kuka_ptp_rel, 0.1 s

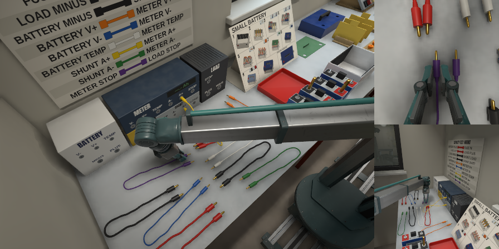R joints 39 85 232 232 -9 -105 154, 678 -564 22, -36 9 -93, 25 97 0, 11. Torso joints 680. Base. Camera 850 -234 700, -33 -51 -80, -79 61 -6

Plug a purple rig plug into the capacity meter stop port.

PTP_REL {A1 -0.15, A2 0.77, A3 -1.8, A4 -1.8, A5 -0.85, A6 -0.33, A7 -2.56}
GRIP(0.2)
